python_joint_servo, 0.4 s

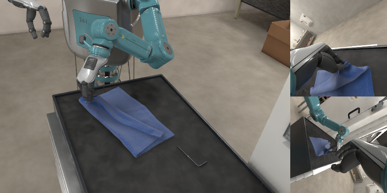R joints 138 29 -121 100 -27 19 122, 538 17 1097, 35 31 -88, 3 94 35, 32, tips 15 23 124, 21 70 126, 4 70 125. L joints 67 32 -35 96 36 -95 32, 622 240 958, -1 1 -100, -100 -1 1, 0, tips 16 -34 125, 22 -49 125, 5 -48 125. Torso joints 238. Camera 1237 609 1488, -77 -22 -59, -33 94 8
right.servo_j([2.413, 0.502, -2.109, 1.747, -0.477, 0.325, 2.135])
right.gripper.move(0.032)
right.move_thumb(0.015, 0.023, 0.124)
right.move_index(0.021, 0.070, 0.126)
right.move_middle(0.004, 0.070, 0.125)
left.servo_j([1.172, 0.557, -0.605, 1.669, 0.632, -1.654, 0.564])
left.gripper.move(0.000)
left.move_thumb(0.016, -0.034, 0.125)
left.move_index(0.022, -0.049, 0.125)
left.move_middle(0.005, -0.048, 0.125)
torso.move(0.238)

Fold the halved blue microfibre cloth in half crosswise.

right.servo_j([2.414, 0.501, -2.110, 1.747, -0.478, 0.324, 2.136])
left.servo_j([1.023, 0.750, -0.474, 1.970, 0.871, -1.631, 0.383])
left.move_thumb(0.018, -0.063, 0.113)
left.move_index(0.018, -0.030, 0.116)
left.move_middle(0.005, -0.041, 0.121)
